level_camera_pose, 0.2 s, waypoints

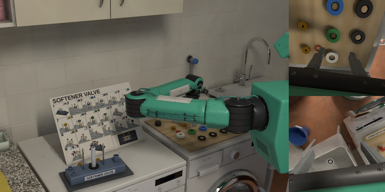R 820 653 1759, 0 100 0, -97 0 -26, 110. L 246 779 1646, 0 100 0, 47 0 -88, 58. Base. Camera 869, 1 37 93, 100 -2 0
R705663690500600500403500474110 L561695662500600500547500412058 B500500500

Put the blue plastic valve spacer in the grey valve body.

L571698670500600502546502411058
